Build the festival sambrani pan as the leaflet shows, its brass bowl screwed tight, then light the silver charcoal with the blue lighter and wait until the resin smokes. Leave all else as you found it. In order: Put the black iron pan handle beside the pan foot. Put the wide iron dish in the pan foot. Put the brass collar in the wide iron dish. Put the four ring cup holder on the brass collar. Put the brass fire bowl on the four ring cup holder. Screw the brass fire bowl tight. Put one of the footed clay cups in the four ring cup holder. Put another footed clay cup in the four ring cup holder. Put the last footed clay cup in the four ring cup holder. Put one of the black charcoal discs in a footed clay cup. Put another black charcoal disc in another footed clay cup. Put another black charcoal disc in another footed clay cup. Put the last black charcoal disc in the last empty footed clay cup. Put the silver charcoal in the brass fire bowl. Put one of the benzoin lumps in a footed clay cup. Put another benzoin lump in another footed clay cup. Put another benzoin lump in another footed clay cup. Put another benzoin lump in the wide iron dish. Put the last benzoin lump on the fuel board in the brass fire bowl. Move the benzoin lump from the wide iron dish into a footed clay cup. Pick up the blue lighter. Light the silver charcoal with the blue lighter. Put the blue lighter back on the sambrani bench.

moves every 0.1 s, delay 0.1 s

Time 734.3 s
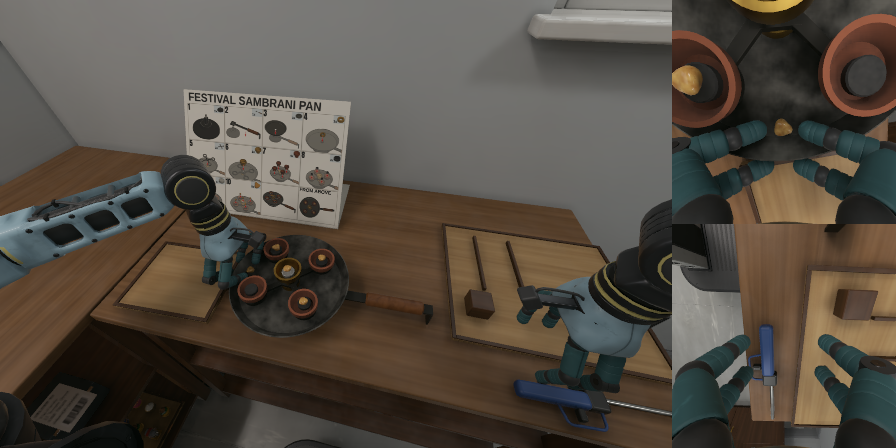C545 R575598286500600501517499599065t519459632i519541631m481541631r481459631e625561231 L453614329517599495463502407025t519519609i519478609m481484609r481516609e385562283 E512545

L500501499500499500500m500501500r500499500
L500501499500497500500
L500500498500496500500
L500500498500495500500
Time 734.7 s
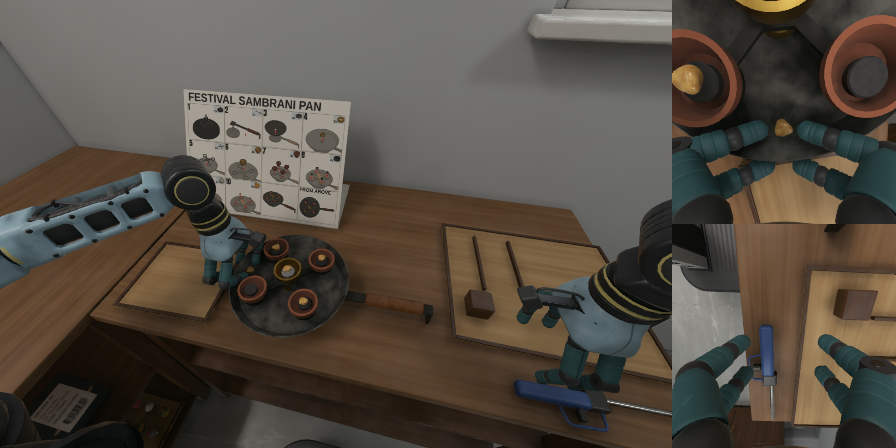C545 R575598286500600501517499599065t519459632i519541631m481541631r481459631e625561231 L453614329517598496465502406023t519518608i519479608m481484608r481516608e384562283 E512545

hold
Li500501500
hold
hold
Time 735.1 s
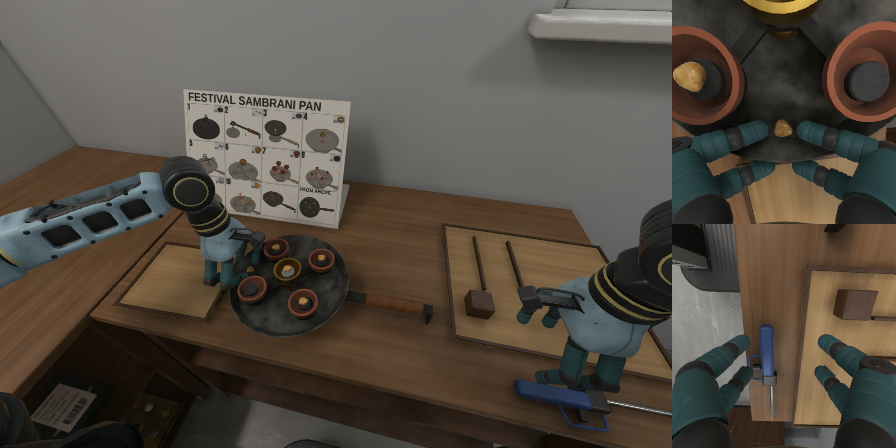C545 R575598286500600501517499599065t519459632i519541631m481541631r481459631e625561231 L453614329517598496468502405022t519518608i519480608m481484608r481515608e384562283 E512545

hold
L499500497
L499500496
L499500496
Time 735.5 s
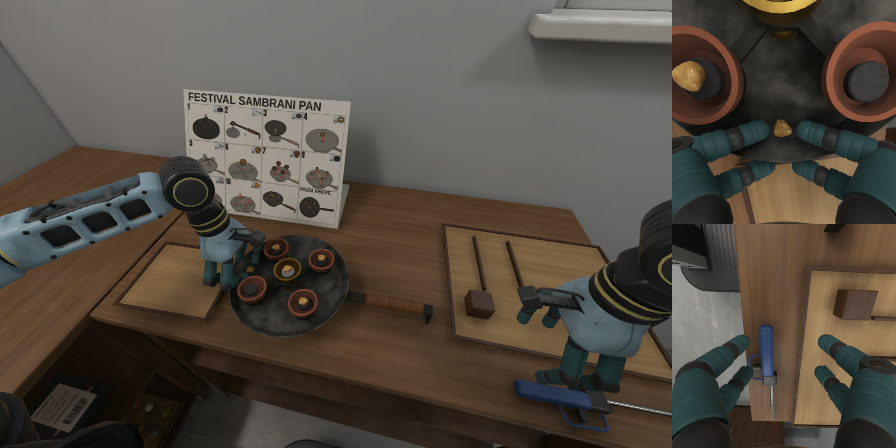C545 R575598286500600501517499599065t519459632i519541631m481541631r481459631e625561231 L453614328517598496468502405022t519518608i519480608m481484608r481515608e384562282 E512545

L499500496
L499500496
L500500495
hold
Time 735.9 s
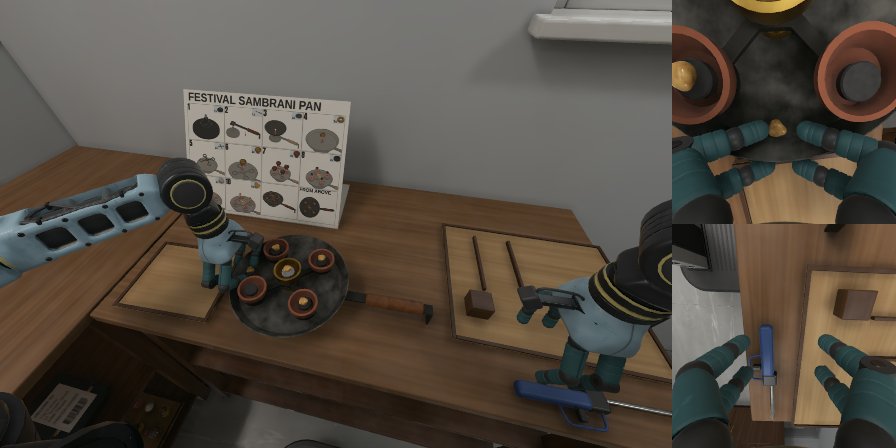C545 R575598286500600501517499599065t519459632i519541631m481541631r481459631e625561231 L453614327517598496468502405022t519518608i519480608m481484608r481515608e383561281 E512545

L500500496
L500500497
hold
L500500498
